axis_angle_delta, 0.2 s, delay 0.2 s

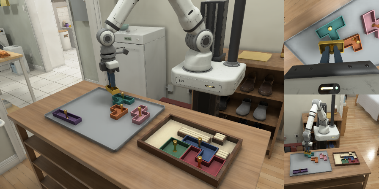R 475 -266 979, 0 0 -100, 39 92 0, 12. Base. Camera 1131 409 1378, -71 -54 -45, -58 81 -6

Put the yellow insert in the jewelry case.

position: 4.2 8.6 0.0; rotation: 0.02 0.00 1.00 5.5; gripper: 0.6
base: 0.0 0.0 0.0
